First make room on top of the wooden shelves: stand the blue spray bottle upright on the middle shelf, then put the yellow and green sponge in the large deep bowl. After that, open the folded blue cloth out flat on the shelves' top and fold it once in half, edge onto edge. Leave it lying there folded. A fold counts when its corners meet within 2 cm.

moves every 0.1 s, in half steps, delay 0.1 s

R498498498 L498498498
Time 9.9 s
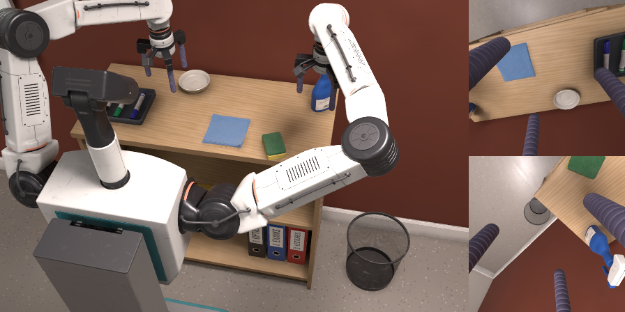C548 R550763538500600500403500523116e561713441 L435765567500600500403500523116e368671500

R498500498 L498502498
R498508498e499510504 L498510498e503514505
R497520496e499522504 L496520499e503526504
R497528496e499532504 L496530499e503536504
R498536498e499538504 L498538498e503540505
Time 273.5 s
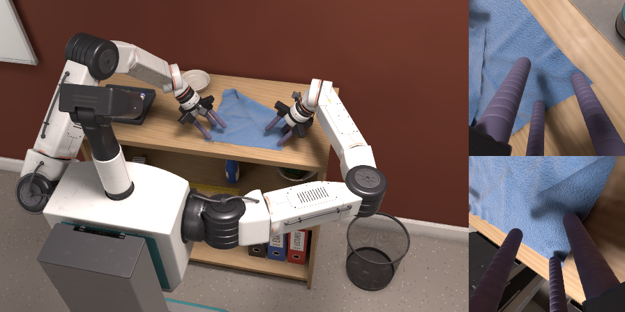C548 R517831563447584513562528573060e567774457 L467831571553583485437527427059e397707522

R496504499500500500495 L496506499500500500496e491510514
R500502498 L497502496500500500500e496508509
R502504498500500500490 L498504498500500500490
R502504498500500500490 L496502499
R502502498500500500490 L494502499500500500490
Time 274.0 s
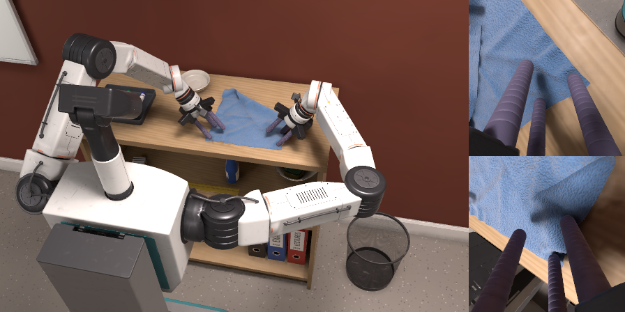C548 R517832563447584513562528574049e567774457 L467832572553584486437527427049e394708524

R502504498 L494504499
R502502498500500498490 L494502499500500500492
R504504497500500498490 L494502499
R502502498500500500493 L494502501500500500492
R504502497 L494504499
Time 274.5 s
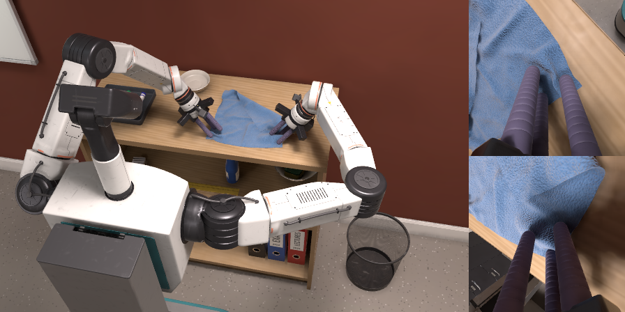C548 R517833562447584513562527574029e567774457 L466833572552584486437527427030e394708524

R504504497500500500490 L494502499500500500492
R502504498500500500491 L494502499
R502504498500500498491 L494502501500500500494
R502502498500500498495 L494502499
R502502498 L494502499
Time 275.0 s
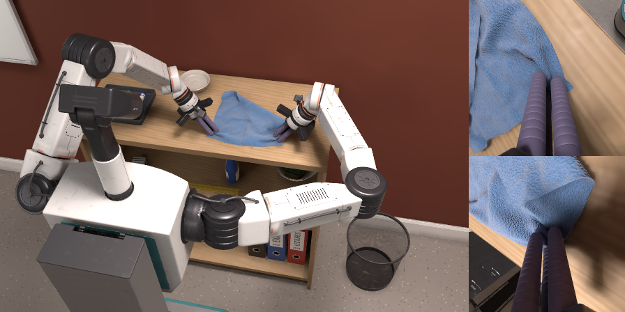C548 R519833562447584513562528574010e567774457 L465834572552584485437527427009e393708525

hold
hold
R500502498500500500497 L498502498500500500497
R500502498500500500497
R500500500500500500497 L498500498
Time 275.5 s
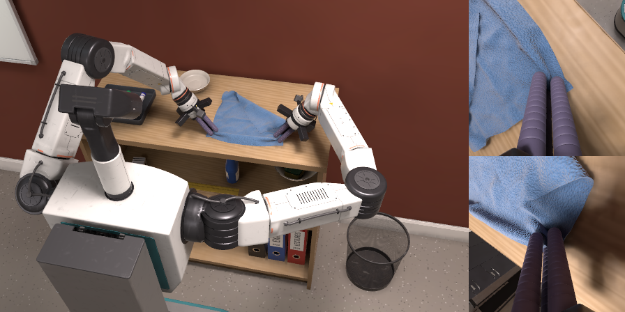C548 R519833562447584513562528574009e567774456 L464834572553584485437527427009e393708525

R500500500500500500495 L498500498500500500495
hold
R498498498502502498500 L498498498502500500500
R497492496505502497500 L500492498506500499500
R495482497509500496500 L500482498510500498500
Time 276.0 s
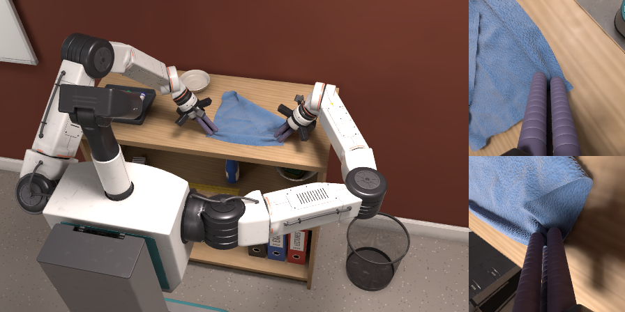C548 R519833562447584513562527573009e567774456 L464833572553584486437527427009e393708525

R493470495514500497500 L500470498514500497500
R493462495518500496500 L502462498518500496500
R493460495520500496500 L502460498520500496500
R493460497520500496500 L502460498519500494500
R493460497520500496500 L504462497519500494490
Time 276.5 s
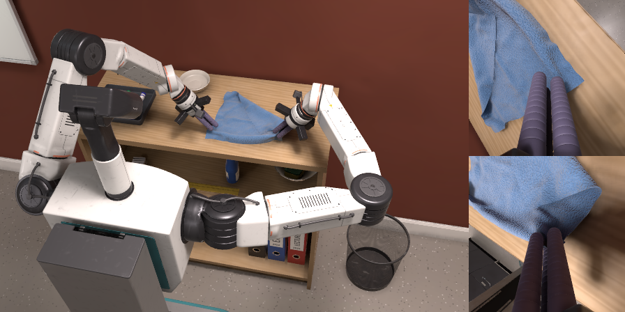C548 R518826561450583525563515576009e569772449 L465826572555584497438539432009e389701520

R493462497520500496500 L502464500519500494500
R496476499 L500478498512500498500
L498492498
hold
R498498500
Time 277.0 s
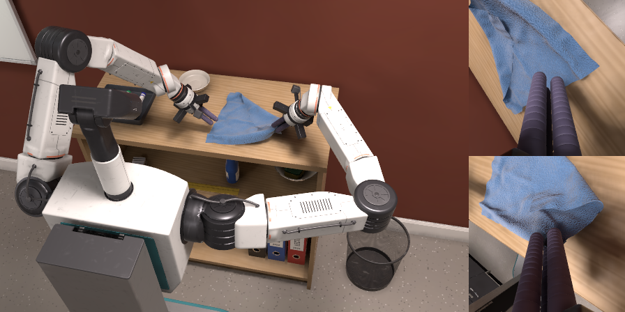C548 R517819561452580535563504577009e570770443 L466819572557581508439549438009e383696516

hold
R497496496
L497496496
hold
hold
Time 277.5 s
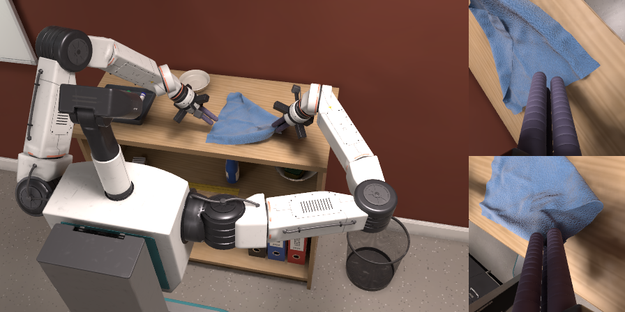C548 R517819561452580535563504577009e570770443 L466819572557581508439549437008e383696516

hold
hold
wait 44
L500500498496502501510
L504504497492502502526
L508508498486504501500
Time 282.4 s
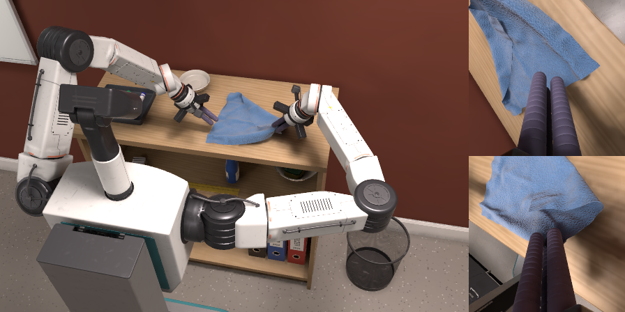C548 R517819561452580535563504577008e570770443 L466819572557582506438547437009e384696516

L510510498482504502540
L512510498482504502523
L511510496482506502527
L509510496480506504500
L509512496482504504510
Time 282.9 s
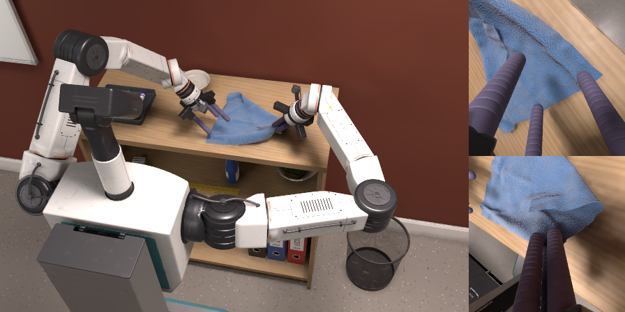C548 R517819561452580535563504577008e570770443 L470823572555583489435535433079e391701519

L505522497488502501500
L502530498494502499500
L500528500
L498520500
L497512496
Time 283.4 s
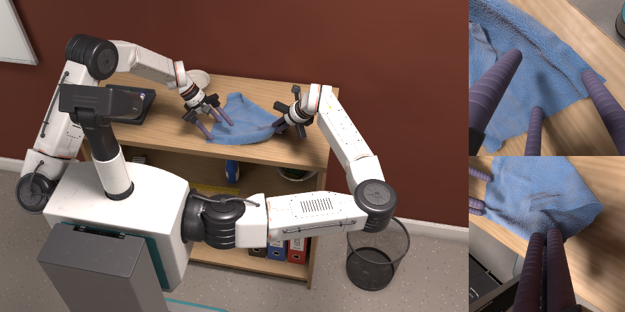C548 R517819561452580535563504577008e570770443 L471830572554582481433528432084e395709524

L497506496500500500495
L498504500
L498504502500500500490
L497506507500500500490
L496504509500500500490
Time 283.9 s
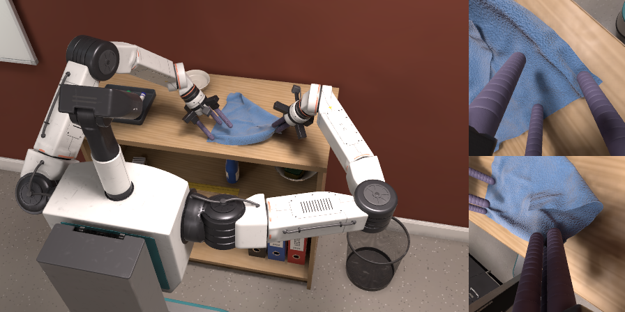C548 R517819561452580535563504577008e570770443 L471831572554582481433528432073e396710525

L496506511500500500490
L496504511500500500490
L496506509500500500490
L496504509500500500490
L496506511500498500490
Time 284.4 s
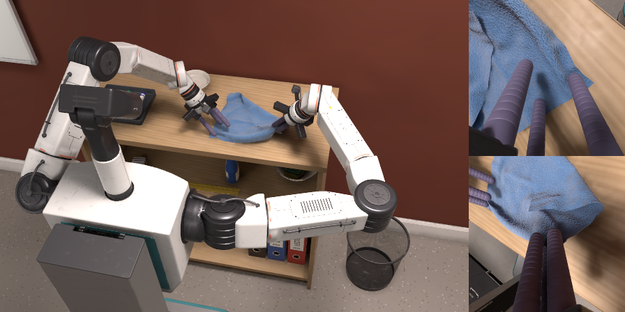C548 R517819561452580535563504577008e570770443 L471832575554582481433528432047e396712527

L496504511502498500490
L496506509502500500490
L496504509500500500490
R496498501 L496506511500500500490
R497498505502500500500 L498504511500500500490
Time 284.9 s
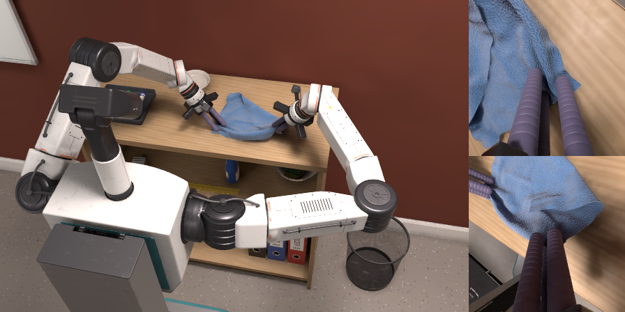C548 R517819561452580535563504577008e570770443 L470833578554582481433528431021e396714528

R497496507504500499500 L496506511500500500490
R495496507504500499500 L498504509502500500494
R495496507504500497500 L497502505
R496498509504498497500 L496502503500500500495
R495498507504498499500 L496502501500500500495
